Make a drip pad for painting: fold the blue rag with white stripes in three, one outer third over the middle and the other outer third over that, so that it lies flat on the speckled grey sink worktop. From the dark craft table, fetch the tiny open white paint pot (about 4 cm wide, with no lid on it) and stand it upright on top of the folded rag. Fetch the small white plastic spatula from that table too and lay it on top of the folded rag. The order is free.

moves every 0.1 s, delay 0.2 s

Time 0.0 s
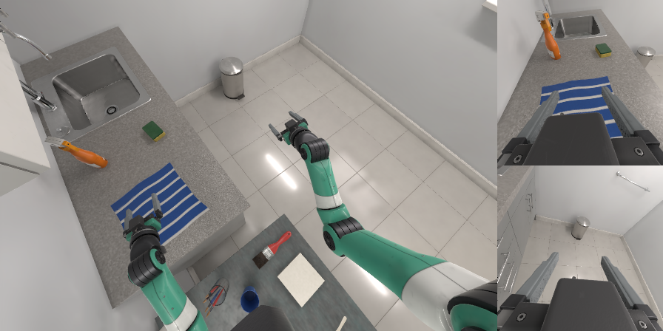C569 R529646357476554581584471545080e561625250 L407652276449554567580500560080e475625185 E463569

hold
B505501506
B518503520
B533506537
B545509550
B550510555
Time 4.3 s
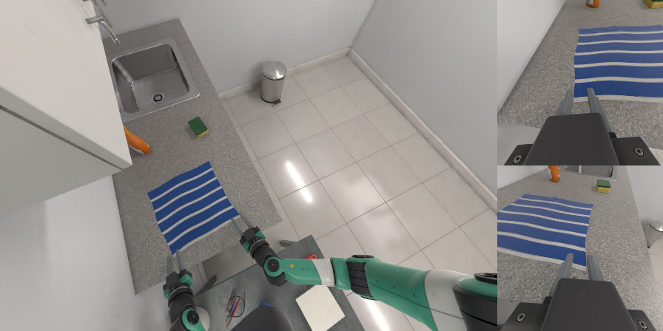C569 R486686268449555566579500561026e573629227 L428686233453563561579500561026e500628157 E463569

R498512502495501496500 L500512503500506499500
R497517503493502495500 L499517504500509500500
R497518503493502495500 L499517504500509501500
R497516502495501496500 L500515503
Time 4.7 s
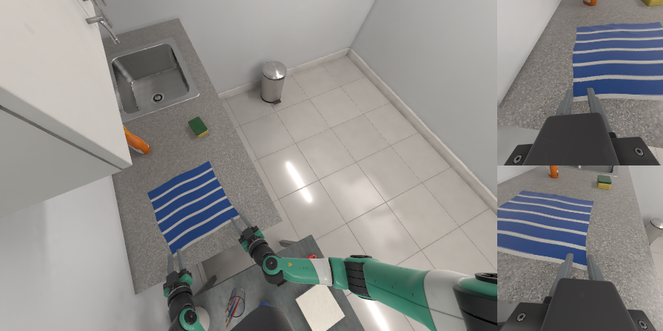C569 R485688268451558565580500560026e572629227 L428688234456564563582500558026e500628158 E463569

R499513501497501498494 L500512502500503500494
R499508500499500499500 L501508501
R498504499500500500487 L502504501500500499487
R498503498 L504503501
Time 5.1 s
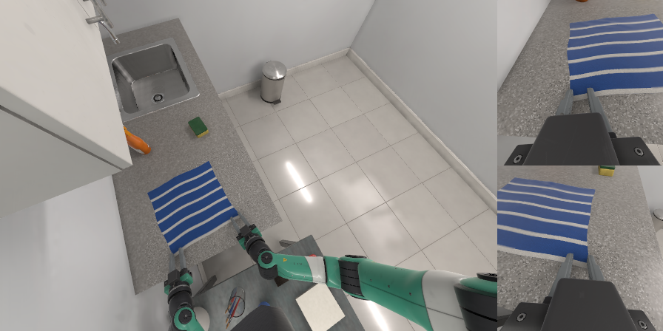C569 R484693269454564562581500559026e568629227 L427693235460563566585500552025e497629160 E463569

R499503497500500499494 L505503501499500500494
R499503497 L505503501
R499503497499500499495 L504503500499500500495
R499503497 L505503500
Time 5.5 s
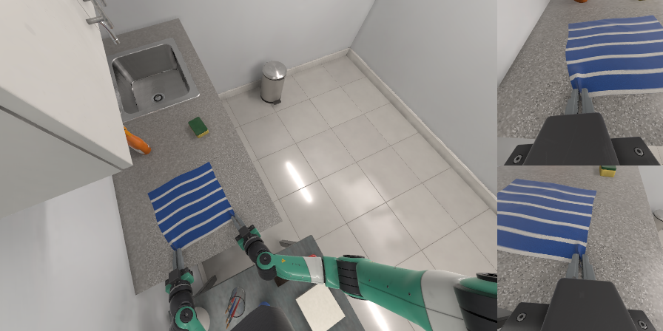C569 R483693268454563563581500559005e567629227 L428693235460563566585500552005e497629160 E463569

R499503497 L505503500
hold
L503503500
hold
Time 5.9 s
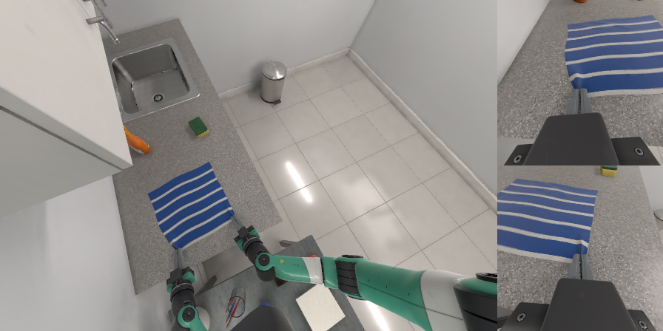C568 R482693268454563562581500559002e566629227 L429693236459563566585500552002e497628160 E463569

hold
hold
R499494502498494498500 L500494502498496498500
R496483505497489498500 L498483505497492497500
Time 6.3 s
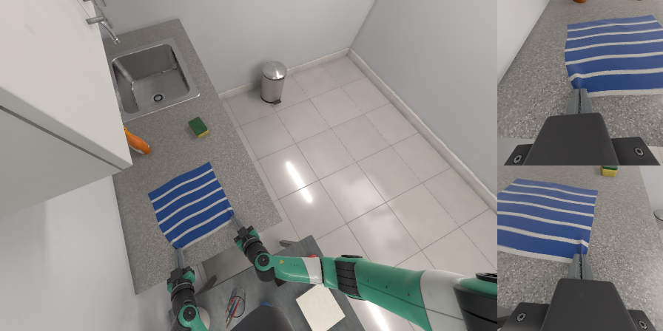C569 R482693268454563562581500559002e566629227 L429693236459563566585500552002e497628160 E463569

R491470513497486497500 L492471513496490497500
R487463519497488498500 L486463519496491498500
R483462525 L481463526496494498500
R480466529 L478466530496497497500
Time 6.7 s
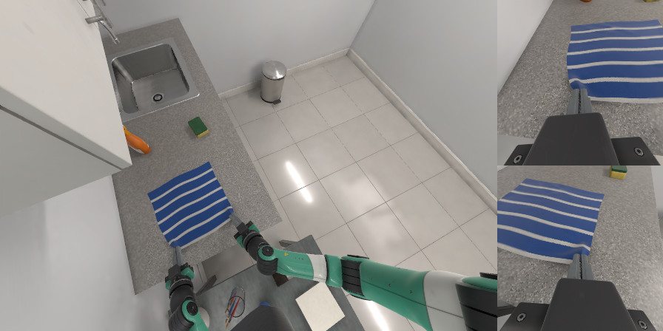C569 R480687270450567555574500567002e569629227 L428687238457567561581500558002e497628159 E463569

R477473534501499500500 L476473535
R476482536 L474482537498501498500
R477496535499500498500 L476496537497501498500
R479508532496501495500 L478508534495501497500
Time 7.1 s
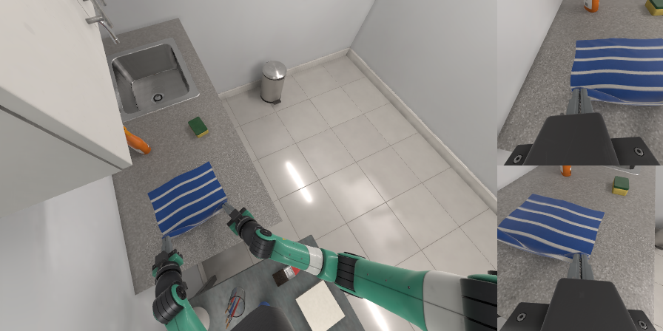C569 R474677279448568552571500571002e565629228 L421677248456570557579500561002e489629166 E463569

R482519527493501493500 L481519528493501495500
R485524522491501492500 L483524523492500494500
R489524517491500492500 L487524518491500493500
R491520513492500493500 L490521514492500494500
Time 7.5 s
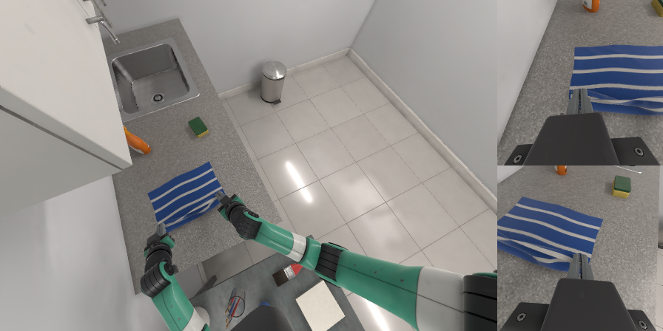C569 R467680290452572549571500570002e553627233 L414680259460575553580500560002e479628179 E463569

R495513508495500495500 L494513509494500495500
R497507504497500497510 L497507504497500497510
hold
R500501501500500500518 L500501501499500500515
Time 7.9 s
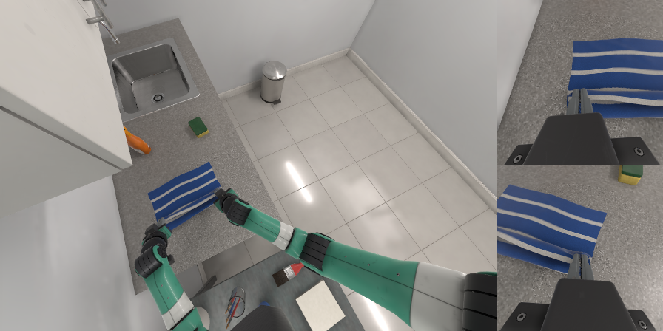C569 R464686294457579543571500570002e543624239 L411686264465581547580500560002e471624188 E463569

R499501501500500500500
R499500502 L498500503
R495499508500502499500 L493499506
R492497512499504499505 L486497508499500499505
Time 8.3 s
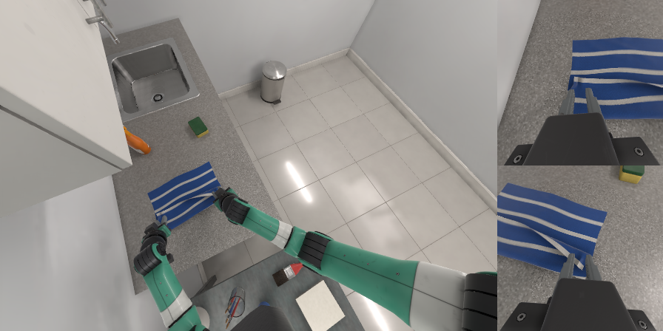C569 R464686294458580543571500570020e542623240 L410686264465582546580500560020e470623190 E463569

R493497509500508501500 L484497502
R498498501502511502500 L485498492499501499500
R503500495503510502500 L490501486
R504501494503508502500 L493501487
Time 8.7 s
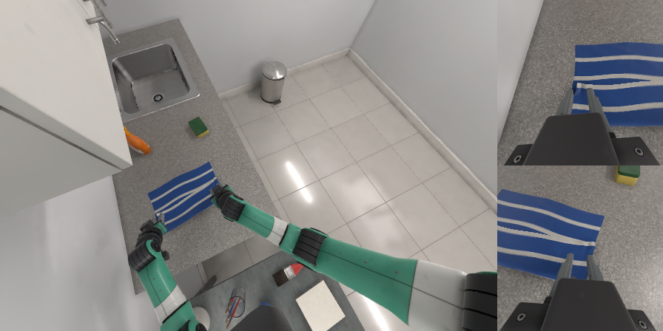C568 R462685297460580545575500566025e539621242 L406686266466582545580500560025e466621193 E463569

hold
hold
hold
hold
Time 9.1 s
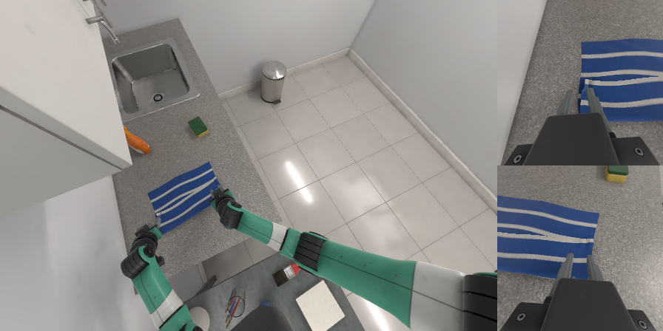C569 R463686296463578550581500559025e539622240 L404686262467583545581500559025e465621191 E463569

L500500499
B508498500
B522495500
B538492500
B550490500
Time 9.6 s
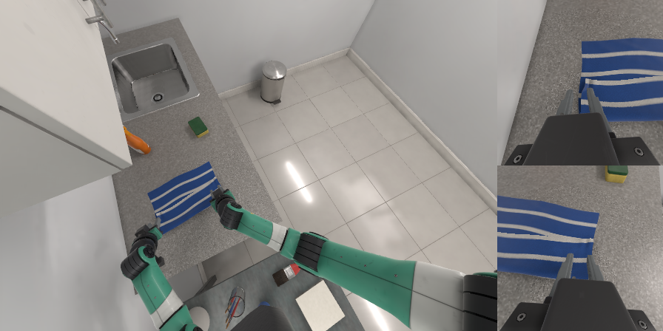C569 R463686295463578550581500559025e539622240 L404686261467583545581500559025e466621191 E463569

B556489499
B555489499
B547491500
L501500499500500500500 B535493500
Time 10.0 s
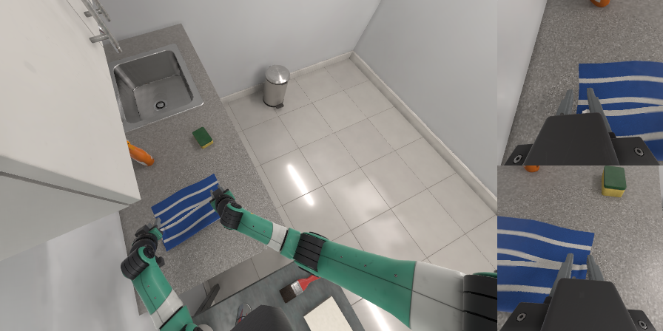C569 R463686296463578551581500559025e539622240 L404686262467583545581500559025e466622191 E463569

B520496500
L501501499
hold
hold
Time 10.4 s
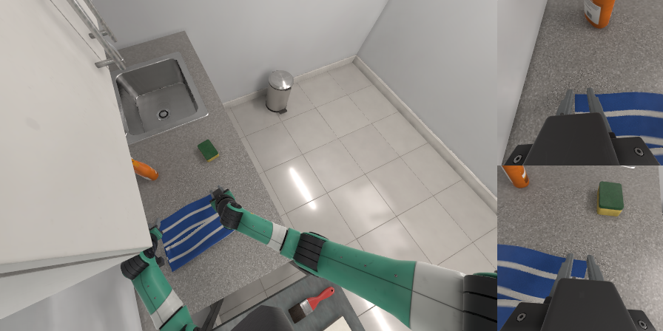C568 R463686296463578551581500559025e539622240 L404686262467583546581500559025e466622190 E463569

hold
hold
hold
R500502501498500498500 L500502501498501499500
